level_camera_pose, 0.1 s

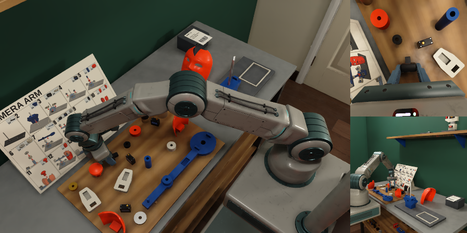R -235 916 547, 22 97 13, 52 -1 -85, 41. Base. Camera 946, 0 78 63, 100 0 0
R441729387522597513552499415041 B500500500

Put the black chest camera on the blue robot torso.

R441724387522597513552499415031
